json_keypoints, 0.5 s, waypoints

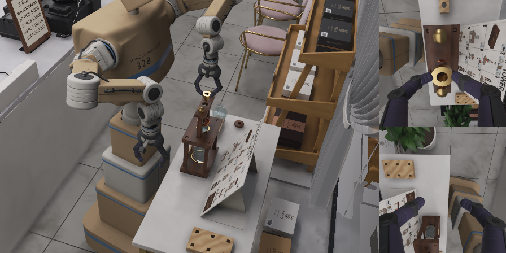R 322 -352 382, 0 0 -100, -98 -18 0, 59, tips 0 -39 146, 0 37 147. L 318 77 410, -1 0 -100, 98 21 -1, 28, tips 0 21 145, 0 -23 145. Base. Camera 915 -1233 1483, -34 67 -66, 87 49 5
{"right": {"points": [322.2, -352.5, 501.8, 360.9, -345.2, 381.7, 282.8, -359.4, 382.0], "thumb": [0.0, -38.6, 146.1], "index": [0.0, 37.5, 146.7]}, "left": {"points": [318.7, 77.7, 529.5, 341.3, 82.1, 409.3, 294.7, 72.1, 409.7], "thumb": [0.0, 21.4, 144.6], "index": [0.0, -22.9, 145.3]}, "base": [0.0, 0.0, 0.000]}

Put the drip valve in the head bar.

{"right": {"points": [322.1, -352.5, 501.9, 360.9, -345.2, 381.8, 282.6, -359.4, 382.0], "thumb": [0.0, -38.7, 146.1], "index": [0.0, 37.3, 146.7]}, "left": {"points": [317.6, 77.1, 521.8, 331.9, 80.6, 401.6, 299.9, 73.7, 402.0], "thumb": [0.0, -8.5, 129.6], "index": [0.0, 20.0, 121.3]}}
